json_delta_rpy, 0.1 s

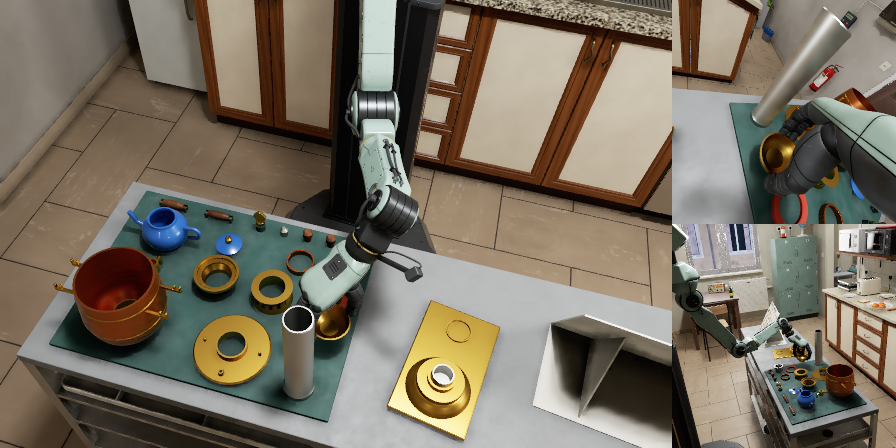R 699 130 83, 1 0 -100, 75 -67 1, 70, tips 20 10 149, 31 99 150, 8 100 150, -13 49 72. Base. Camera 1274 298 1093, -61 -18 -77, -33 94 4

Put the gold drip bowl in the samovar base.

{"arm": {"position": {"x": -7.8, "y": 12.4, "z": 6.3}, "grip": 0.48, "ring": {"ring_x": 0.0, "ring_y": 0.1, "ring_z": -0.9}}}
